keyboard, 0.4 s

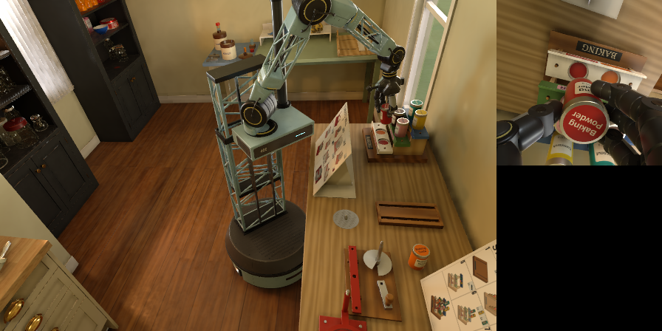R 568 829 1314, 10 99 2, -4 -1 100, 47, tips 0 -31 175, 30 22 178, 0 39 178, -30 23 177. Base. Camera 1084, -8 64 77, 99 12 0

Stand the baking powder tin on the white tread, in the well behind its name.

> d5 f79 s3 k1 q10 x15
